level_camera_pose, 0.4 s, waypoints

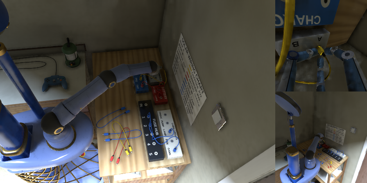R 169 1237 1029, 17 80 58, 23 -60 77, 21, tips 0 -18 144, 17 8 145, -17 8 145. Base. Camera 2098, 3 83 56, 100 -4 0
R542809507517580558523440577021t500500500i500500500m500500500 B500500500

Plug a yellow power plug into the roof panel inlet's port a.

R532785491527582551488450586067t500479502i519512502m480514502
